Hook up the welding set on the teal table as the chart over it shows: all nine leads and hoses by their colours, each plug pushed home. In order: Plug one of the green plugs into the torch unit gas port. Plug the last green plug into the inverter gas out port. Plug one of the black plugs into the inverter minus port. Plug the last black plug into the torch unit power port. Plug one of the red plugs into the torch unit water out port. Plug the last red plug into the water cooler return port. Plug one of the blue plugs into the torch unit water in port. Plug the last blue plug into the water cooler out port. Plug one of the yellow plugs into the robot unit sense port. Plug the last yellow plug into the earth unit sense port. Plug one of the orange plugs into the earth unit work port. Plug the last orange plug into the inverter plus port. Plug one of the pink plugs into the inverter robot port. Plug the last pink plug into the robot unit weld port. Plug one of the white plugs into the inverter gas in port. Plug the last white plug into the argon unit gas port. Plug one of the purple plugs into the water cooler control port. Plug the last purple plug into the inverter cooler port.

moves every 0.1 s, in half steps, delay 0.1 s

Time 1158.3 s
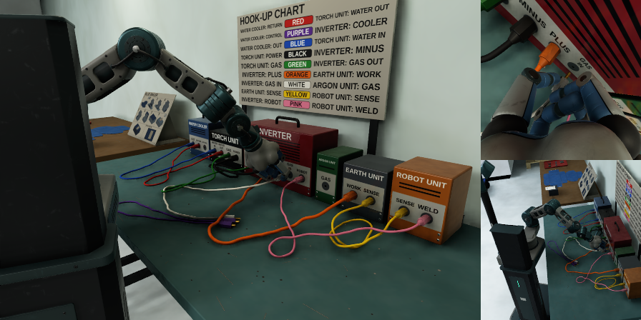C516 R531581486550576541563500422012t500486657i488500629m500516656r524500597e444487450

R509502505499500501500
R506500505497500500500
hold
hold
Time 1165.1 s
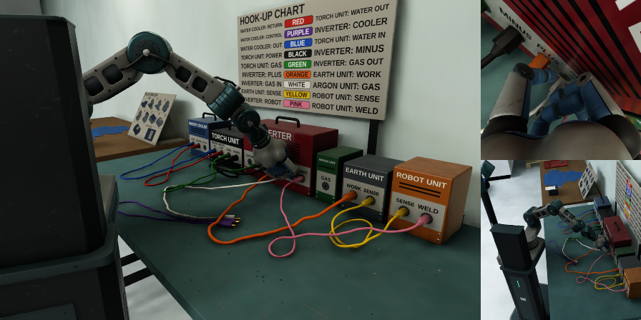C516 R536581489550577539563499422027t500477656i488500628m500523654r524500597e448488453

R475502489t500502503
R480508490501498499500
R484518491505498494500t500501500m500499502
R487518494507498493500t500499499m500498502
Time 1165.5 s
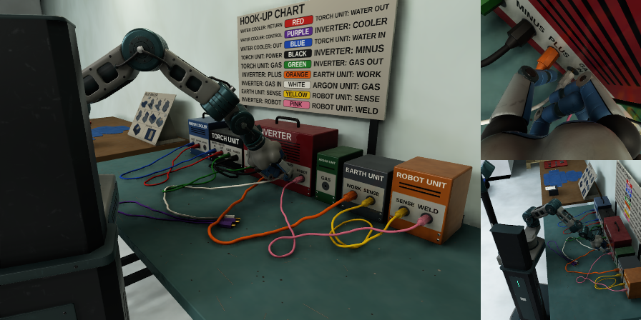C516 R531582487549577541564500423025t500479659i488500628m500523654r524500597e445487452

Rt500499499
R497504497i499500499m500500501
hold
Ri498500499m500501501
hold
R497500497
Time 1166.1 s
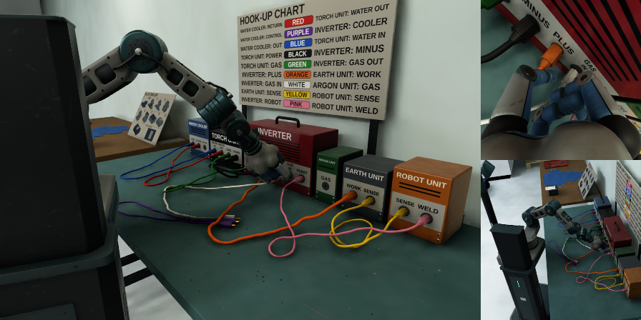C516 R531583487551574543564500423025t500478657i490500630m500522657r524500597e445488450

R496498496
R496494499e491500498
hold
hold
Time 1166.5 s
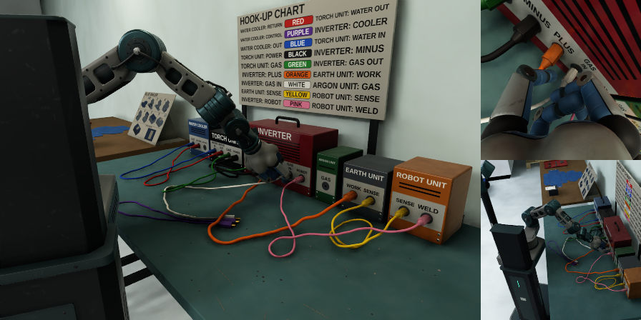C516 R530582486551575543564500423026t500478658i489500630m500523657r524500597e444488449

hold
hold
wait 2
Rt500508500m500495500
Rt500507501m500492499
